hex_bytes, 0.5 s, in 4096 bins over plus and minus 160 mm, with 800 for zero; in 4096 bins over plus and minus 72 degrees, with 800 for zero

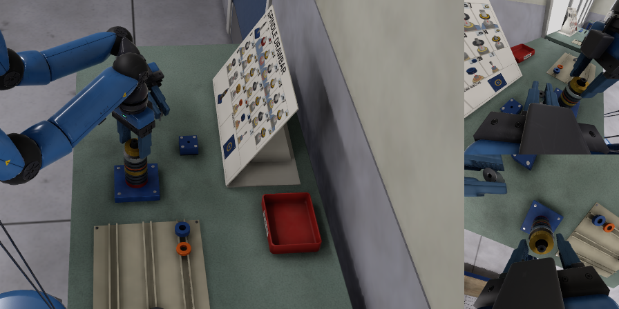R -155 1169 1163, 1 100 0, 73 0 -69, 59. L -101 1156 1270, 54 34 -77, -82 0 -57, 14. Base. Camera 2175, 5 71 70, 100 -6 0

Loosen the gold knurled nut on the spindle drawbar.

8087FF80E8027FCE4E5EC800800800800800800FED800800800
